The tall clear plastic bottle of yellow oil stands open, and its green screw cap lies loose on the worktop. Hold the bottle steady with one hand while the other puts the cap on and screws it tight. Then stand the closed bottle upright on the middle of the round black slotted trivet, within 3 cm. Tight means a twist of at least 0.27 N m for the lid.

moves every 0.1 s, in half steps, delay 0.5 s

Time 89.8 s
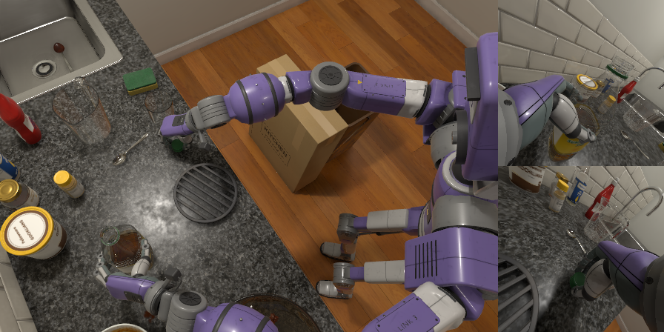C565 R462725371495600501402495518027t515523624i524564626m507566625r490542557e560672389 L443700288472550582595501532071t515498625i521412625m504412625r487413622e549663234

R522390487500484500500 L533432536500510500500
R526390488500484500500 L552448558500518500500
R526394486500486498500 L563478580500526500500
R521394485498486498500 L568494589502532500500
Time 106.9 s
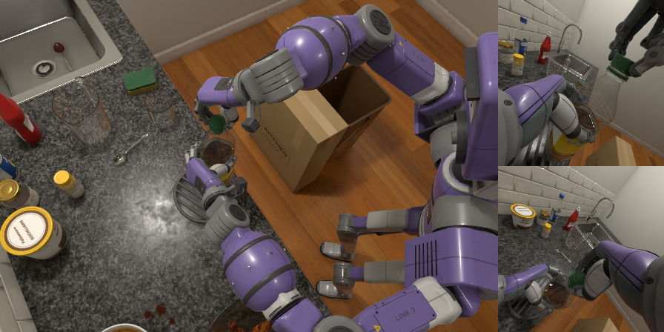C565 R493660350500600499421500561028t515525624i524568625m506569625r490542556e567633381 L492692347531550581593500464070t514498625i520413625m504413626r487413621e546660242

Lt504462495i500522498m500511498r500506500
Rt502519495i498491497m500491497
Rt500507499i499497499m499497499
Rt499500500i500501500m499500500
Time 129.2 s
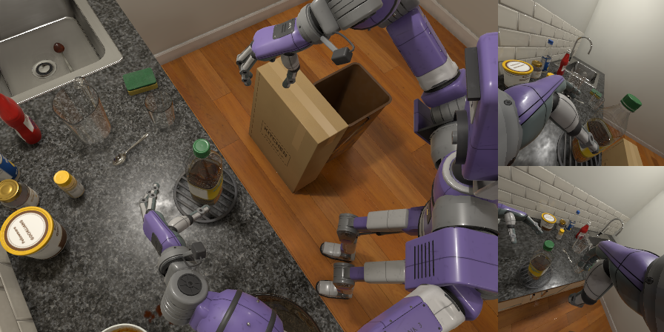C565 R518639362500600500401500513060t515509624i524584625m506584625r490540566e583628410 L474680312531550581593500464096t515512623i521394624m504393625r488393622e549663234

done
